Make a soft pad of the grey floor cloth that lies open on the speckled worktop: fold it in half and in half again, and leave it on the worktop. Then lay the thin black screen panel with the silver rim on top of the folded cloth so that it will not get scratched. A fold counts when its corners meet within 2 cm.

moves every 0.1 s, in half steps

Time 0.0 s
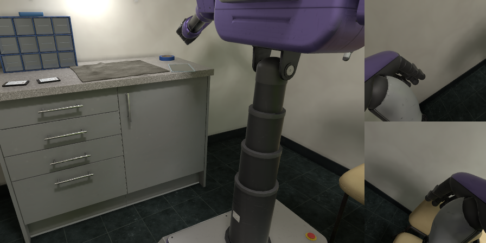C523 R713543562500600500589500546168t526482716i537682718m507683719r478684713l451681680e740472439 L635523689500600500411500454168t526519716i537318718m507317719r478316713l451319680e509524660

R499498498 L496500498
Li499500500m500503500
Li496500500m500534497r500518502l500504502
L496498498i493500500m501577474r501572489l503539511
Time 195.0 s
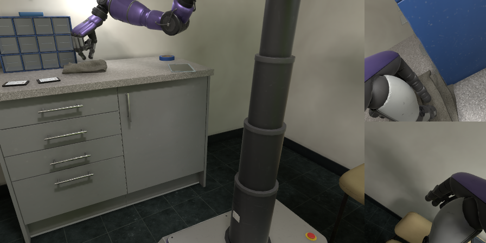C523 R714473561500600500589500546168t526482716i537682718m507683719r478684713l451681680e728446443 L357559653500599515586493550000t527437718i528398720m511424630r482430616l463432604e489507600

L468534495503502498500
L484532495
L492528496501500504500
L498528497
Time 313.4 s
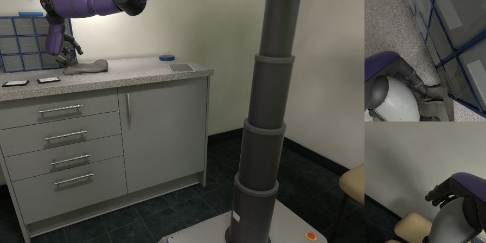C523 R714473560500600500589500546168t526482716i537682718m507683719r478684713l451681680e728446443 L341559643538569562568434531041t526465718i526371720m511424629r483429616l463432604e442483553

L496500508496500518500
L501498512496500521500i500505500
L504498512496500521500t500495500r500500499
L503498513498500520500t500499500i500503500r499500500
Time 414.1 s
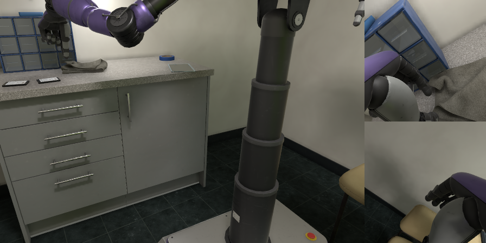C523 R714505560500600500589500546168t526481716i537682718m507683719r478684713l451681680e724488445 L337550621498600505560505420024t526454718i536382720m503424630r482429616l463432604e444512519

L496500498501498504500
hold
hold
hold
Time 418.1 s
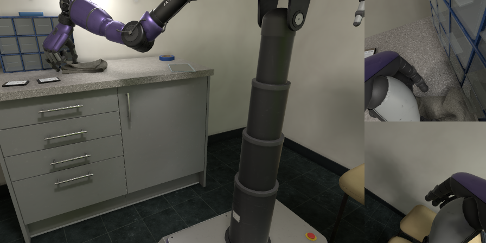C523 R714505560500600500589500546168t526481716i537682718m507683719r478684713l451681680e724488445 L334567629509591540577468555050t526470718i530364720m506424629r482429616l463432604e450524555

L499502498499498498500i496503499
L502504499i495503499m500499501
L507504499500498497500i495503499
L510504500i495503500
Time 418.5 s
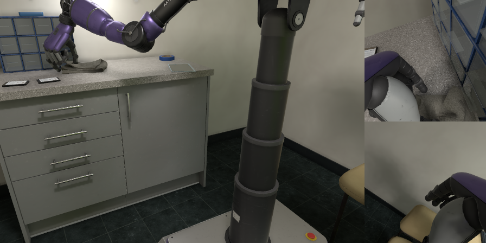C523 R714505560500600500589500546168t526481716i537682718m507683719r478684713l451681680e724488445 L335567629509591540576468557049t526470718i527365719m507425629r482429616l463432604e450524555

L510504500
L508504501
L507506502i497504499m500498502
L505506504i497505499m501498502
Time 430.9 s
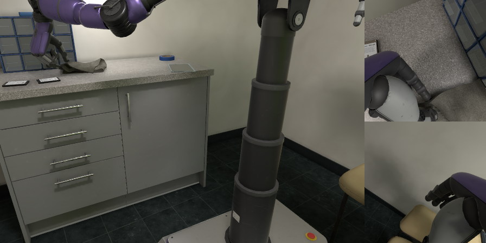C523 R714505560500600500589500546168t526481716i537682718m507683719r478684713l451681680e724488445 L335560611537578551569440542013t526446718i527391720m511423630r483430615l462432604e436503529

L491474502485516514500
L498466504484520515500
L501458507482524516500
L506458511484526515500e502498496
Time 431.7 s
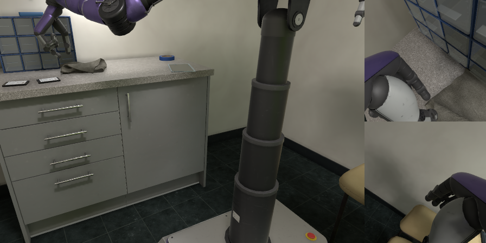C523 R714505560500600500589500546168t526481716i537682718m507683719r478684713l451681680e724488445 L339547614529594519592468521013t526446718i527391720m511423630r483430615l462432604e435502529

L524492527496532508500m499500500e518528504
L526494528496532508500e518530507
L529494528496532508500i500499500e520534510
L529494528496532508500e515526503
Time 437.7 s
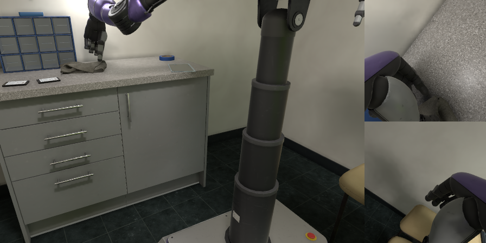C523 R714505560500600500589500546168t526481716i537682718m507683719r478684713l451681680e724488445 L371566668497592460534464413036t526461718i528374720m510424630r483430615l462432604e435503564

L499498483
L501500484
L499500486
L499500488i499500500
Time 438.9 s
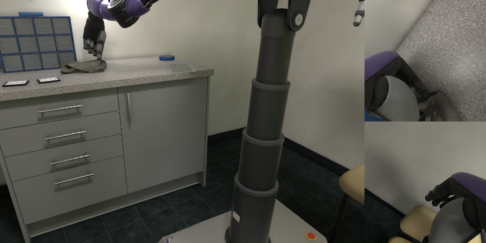C523 R714505560500600500589500546168t526481716i537682718m507683719r478684713l451681680e724488445 L371565665503585448533450420002t527439714i529396716m511425623r483430610l463431600e432495574

L495498509489500499500t501491498i501508498m500500495r500499495l501499496
L495498506487498500500t500496500i500504500m500500495r500499495l500499496
L495500506487498500500t500498501i500502501m500500495r499499495l500499496
L493500508490500500500t499501501i499500501m500500495r499499495l500499496
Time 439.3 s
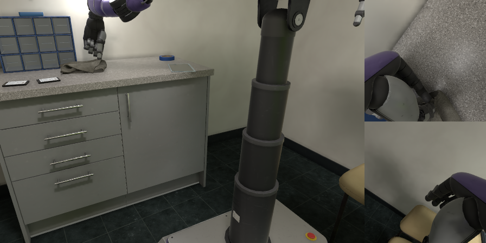C523 R714505560500600500589500546168t526481716i537682718m507683719r478684713l451681680e724488445 L371564666506579439533441426000t528431713i529403715m511424616r483429604l463429594e432489584

L495500509489500499500t499502502i499498502m500499496r499499496l500499496
L495500506489498499500t499504502i499496502m500498497r500498497l500499497
L495500504491498502500t500505502i499495502m500498497r500498498l500499498
L494498499497500502500t500504502m500498499r500497499l501500500
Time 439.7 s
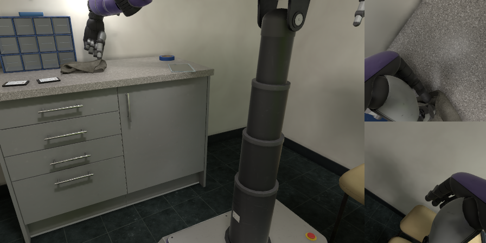C523 R714505560500600500589500546168t526481716i537682718m507683719r478684713l451681680e724488445 L371564667509572432533433434000t527436715i528399717m511422611r483427599l462427589e434484595

L495496494t499511502i498491502m499501516r500503514l502504513
L495498491l501503510
L497500492r500502511l500502507
Lm500501505r500500504l500500503
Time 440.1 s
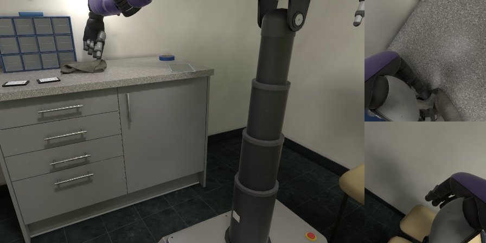C523 R714505560500600500589500546168t526481716i537682718m507683719r478684713l451681680e724488445 L371564666508573432533434433013t526446717i527390719m511424626r483430612l462431600e433485592

Lm500500504r500500503l501501504
R498498497 L496500498500500500500l501500503
L495498496l501500502
L492498496500502500500
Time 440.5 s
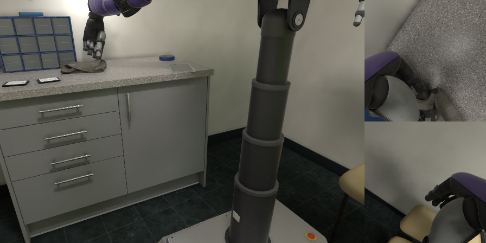C523 R714505560500600500589500546168t526481716i537682718m507683719r478684713l451681680e724488445 L370564665508573432533434433014t526447717i527390719m511424630r483430615l463431603e433485592

L491500495
L491500495499502498500
L489500496499502498500
L490498497499502498500
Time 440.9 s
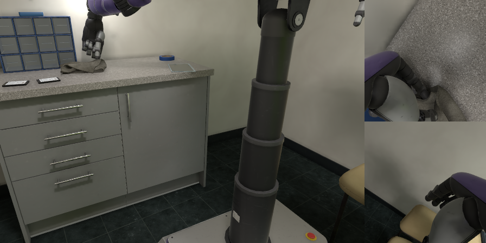C523 R714505560500600500589500546168t526481716i537682718m507683719r478684713l451681680e724488445 L369563664507572431532433433014t526447717i527390719m511424630r483430615l463431604e433484592

L492498496500502500500
L491500495t500497500i500503500
L491500495501502502500t501495499i501505499m500500499r500500499l500500499
L492502499503502500500t500497500i500503500m500500501r500500501l500500501
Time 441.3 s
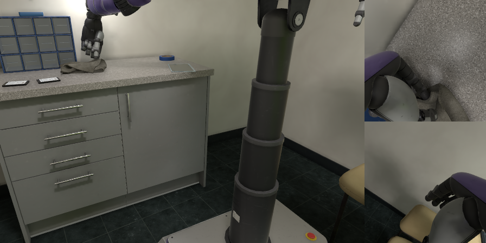C523 R714505560500600500589500546168t526481716i537682718m507683719r478684713l451681680e724488445 L367563663506572431531433432010t526444717i527392719m511424629r483430615l463431604e432484592

L494504502504502502500t500497499i500504499m500499500r499500500l500501500
L497504502504502502500t501489497i501512497m500500495r500499496l500500497
L498502501506502501500t500498500i500504500m499500500r500499500l501500500
L497502500507500499500m500500502r500500501l501500501
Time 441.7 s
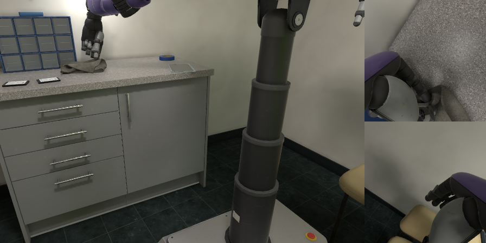C523 R714505560500600500589500546168t526481716i537682718m507683719r478684713l451681680e724488445 L367564664504575434531436429000t527436715i528402718m511424627r483429613l463431602e432486588

L494504499507500499500t499503502i499497502
L496504501506500501500t500499501i500502501l500500501
L497504502t500497501i500504501
L497504502t500496500i500505500
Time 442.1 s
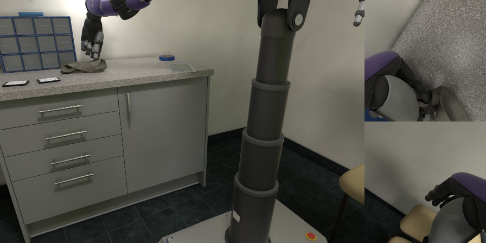C523 R714505560500600500589500546168t526481716i537682718m507683719r478684713l451681680e724488445 L367565665503578437531440427000t526438718i528400720m511424630r483430615l463432604e432488585

L495502504t500495500i501507500
L495502504t500495500i501507500
L496502501t500496500i501507499
L496502501t500495500i501507499
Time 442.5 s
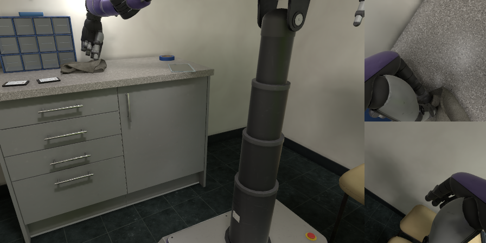C523 R714505560500600500589500546168t526481716i537682718m507683719r478684713l451681680e724488445 L366565665504577437531439427000t526435718i529406721m511424630r483430615l463432604e432487587

Lt500493499
Lt501487496i502515496m500500497r500500498l501500498
Lt503474491i505529490m500501494r500500495l501499495
Lt504464485i507539483r500500495
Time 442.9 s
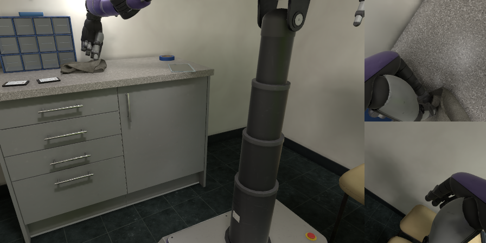C523 R714505560500600500589500546168t526481716i537682718m507683719r478684713l451681680e724488445 L366566666503578437531439427000t526434719i529408720m511424627r483430613l463431602e432487587

Lt504462485i507538484m500500494r500500495l501499496
Lm500500494r500499495l501499496
Lm500500494r500499495l501499496
Lm500500495r500499495l501499496
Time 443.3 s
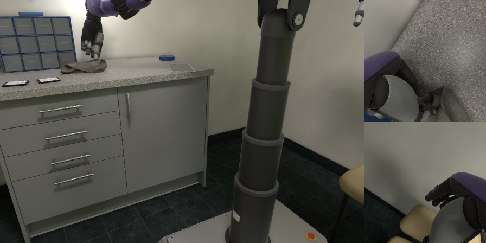C523 R714505560500600500589500546168t526481716i537682718m507683719r478684713l451681680e724488445 L366566666503578437531439427000t527434719i529410720m511424620r483429607l463430597e432487587

Lm500500495r500499495l500499496
Lm500500495r499499495l500499496
Lm500499495r499499496l500499496
L496500501r499498497l500499497
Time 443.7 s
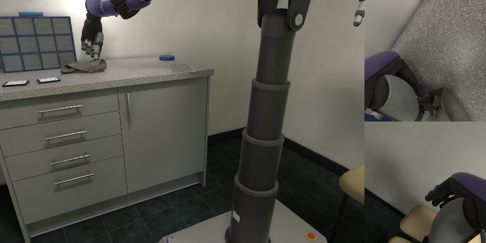C523 R714505560500600500589500546168t526481716i537682718m507683719r478684713l451681680e724488445 L366566666503578437531439427000t527434719i529410720m511424613r483429601l462428591e432487587

Lm500498497r500498498l500498498
Lm500498498r500497498l500499499
hold
Lr499498499
L497500502
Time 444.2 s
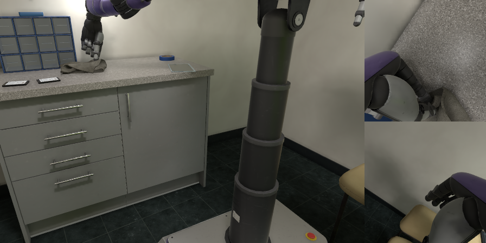C523 R715505560500600500589500546168t526481716i537682718m507683719r478684713l451681680e724488445 L366566666503578437531439427000t526434719i529410720m511421610r482425598l461427589e432487587

L498498507499500498500
L500496513497500500500
L499496516497500500500
L498496514497500500500
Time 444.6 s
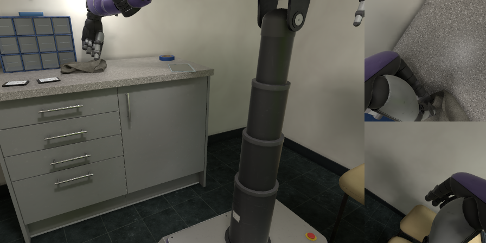C523 R715505560500600500589500546168t526481716i537682718m507683719r478684713l451681680e724488445 L366565668505576435531437428000t526434719i529410720m511421610r482425598l461427589e433485592

L499496511
L501496512498502501500
L505498509
L507498509
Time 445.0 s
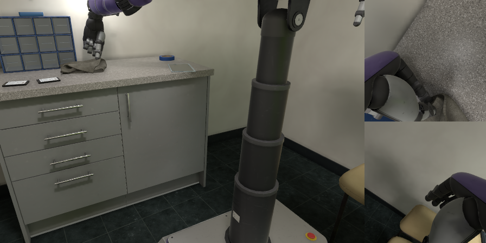C523 R714505560500600500589500546168t526481716i537682718m507683719r478684713l451681680e724488445 L368564670504575434530436429000t526434718i529410720m511421610r482425598l461427589e434483595

L509500508
L509500505
L509500505
L509500505
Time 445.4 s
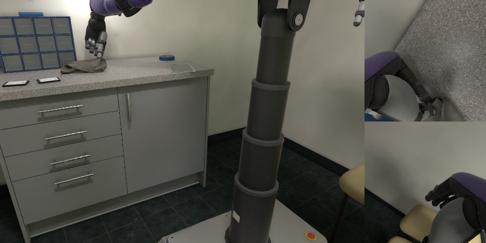C523 R714505560500600500589500546168t526481716i537682718m507683719r478684713l451681680e724488445 L370564672503575435531437429000t526434718i529410720m511421610r482425598l461427589e434485594

L509500505
L509498505
L508500504
L505500504500498497500
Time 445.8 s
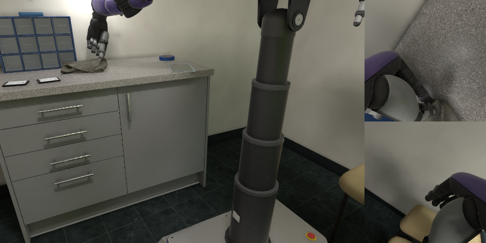C523 R715505560500600500589500546168t526481716i537682718m507683719r478684713l451681680e724488445 L373564673504576435530437429000t526434718i529410720m511421610r482425598l461427589e434486594

hold
hold
hold
hold
L498500501
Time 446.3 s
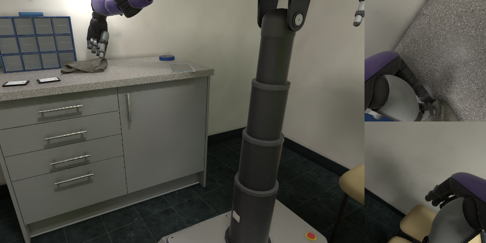C523 R714505560500600500589500546168t526481716i537682718m507683719r478684713l451681680e724488445 L373564673505575435530437429000t526434718i529410720m511421610r482425598l461427589e434485595

L502500503
L505500504
L505500504
L508502504
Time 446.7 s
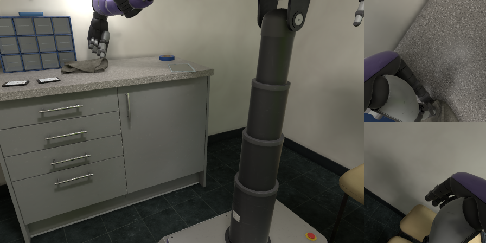C523 R714505560500600500589500546168t526481716i537682718m507683719r478684713l451681680e724488445 L374564674505576435531437429000t526434718i529410720m511421610r482425598l461427589e435486595

L508502504
L508502504
L505500504
L505500504
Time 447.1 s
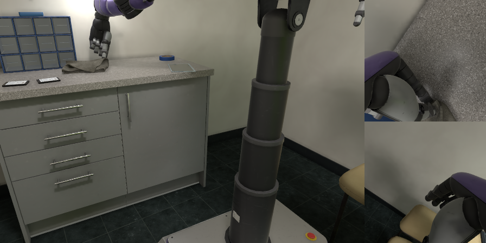C523 R714505560500600500589500546168t526481716i537682718m507683719r478684713l451681680e724488445 L377565675504575435531437429000t526434718i529410720m511421610r482425598l461427589e435487594

L508500504
L508500504
hold
hold
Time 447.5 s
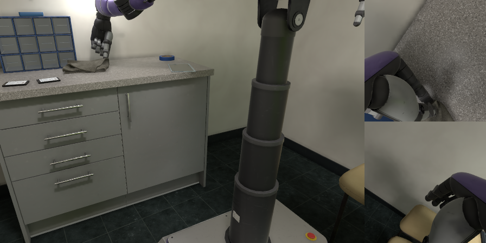C523 R715505560500600500589500546168t526481716i537682718m507683719r478684713l451681680e724488445 L378565676504576435531437429000t526434718i529410720m511421610r482425598l461427589e435488594

hold
hold
hold
hold
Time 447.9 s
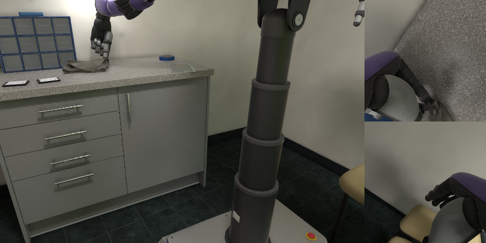C523 R714505560500600500589500546168t526481716i537682718m507683719r478684713l451681680e724488445 L378565676505575435530437429000t526434718i529410720m511421610r482425598l461427589e435488594

L498500501498500501500
L499500498t504463486i506535485m500500501
L500500497503500500500t502475491i503521492m500502506r500501503l502502503
L502498493506500501500t501490497i500501499m500504513r500502507l502505507
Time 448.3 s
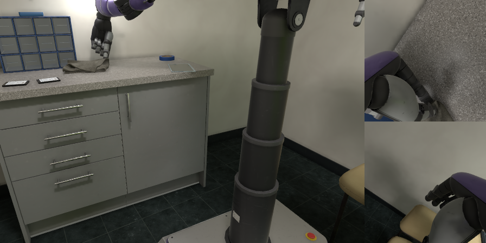C523 R714505560500600500589500546168t526481716i537682718m507683719r478684713l451681680e724488445 L379565676504576435531437429000t526434718i529410720m511422611r482426599l462427590e435488593

L501496492t500504499i498484501m500501511r500504514l501502509
L499496496503500500500t500506499i498484501m500500507l500502507
L498498497504500499500t501508500i499487499m500500504r500501508
L499496496504500499500t500504501i499498499m500500504r500500504l501500503
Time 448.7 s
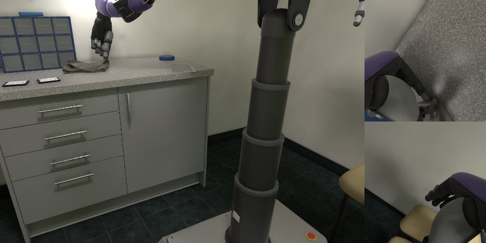C523 R715505560500600500589500546168t526481716i537682718m507683719r478684713l451681680e724488445 L379564675502579438531441426005t526440717i527394720m511424625r482429613l462431600e434491588

L499496493503500500500t500503500i500500499m500500504r500500503l501500503
L499496496504500499500i500501500m499500504l501500503
L495496506508502501500t500501500l501500503
R497498500 L491492515512502503500m500500502l501501502
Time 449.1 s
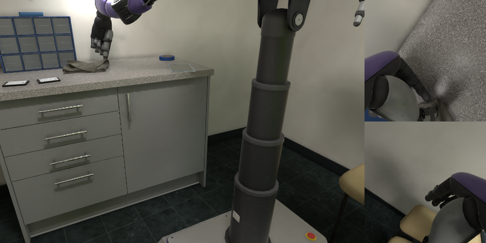C523 R714505560500600500589500546168t526481716i537682718m507683719r478684713l451681680e724488445 L379563675501581442532445423006t526442717i528394720m511424629r482430616l463431603e434493584

L491486512517502502500m500500501
L495476506520502502500
L499460496525500503500
L502448483530498502500
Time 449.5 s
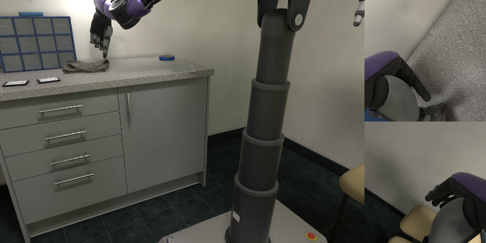C523 R714505560500600500589500546168t526481716i537682718m507683719r478684713l451681680e724488445 L378556678496591458533462414006t526441718i528395720m511424630r483430616l463432604e433498574

L503450468531496501500
L500462454529494498500
L499482433528490496500
L496494417526486495500
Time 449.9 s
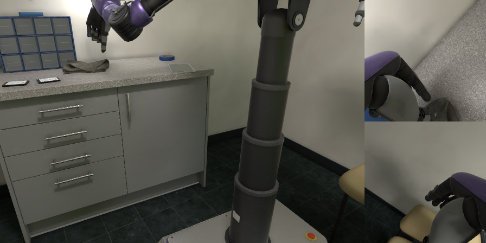C523 R715505560500600500589500546168t526481716i537682718m507683719r478684713l451681680e724488445 L379549668494598482538485409006t526441718i528395720m511424630r483430616l463432604e438509551

L495498408525484493500
L490498409525484493500
L479502415524482494500e558554427
L467506425520482497500e551542445
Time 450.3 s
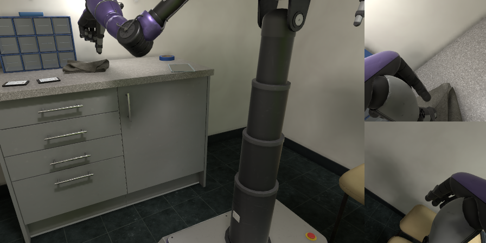C523 R715505560500600500589500546168t526481716i537682718m507683719r478684713l451681680e724488445 L376548650496600503550505413006t526441718i528395720m511424630r483430616l463432604e451523529

L446510440512484499500e528520468
L430512455506486501500e509504488
L422512462502486503500e502500496
L422512462504484505500
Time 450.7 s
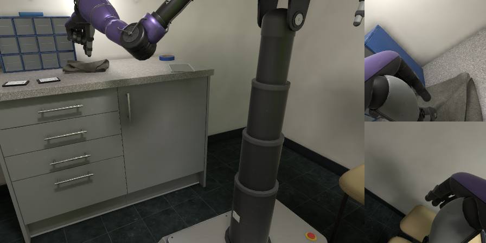C523 R714505560500600500589500546168t526481716i537682718m507683719r478684713l451681680e724488445 L361550641494599509559511420006t526441718i528395720m511424630r483430616l463432604e455526523

L424510460505484506500
L424510458505484509500
L425510459506484511500
L431512463507484509500e518518497
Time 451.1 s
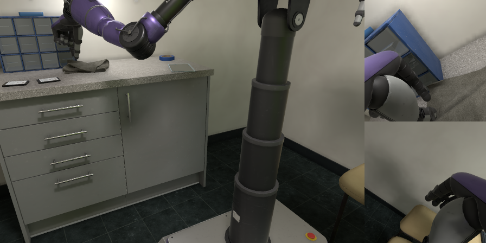C523 R715505560500600500589500546168t526481716i537682718m507683719r478684713l451681680e724488445 L345552632489599513567517427006t526441718i528395720m511424630r483430616l463432604e455525521

L444510470506486508500e516518501
L461508479503490508500e516514501
L479504489e514512499
L492502496
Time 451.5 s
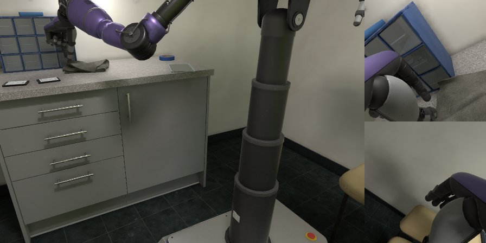C523 R715505560500600500589500546168t526481716i537682718m507683719r478684713l451681680e724488445 L338553629486598515570521431006t526441718i528395720m511424630r483430616l463432604e455526521

hold
hold
hold
L492510509501500502500
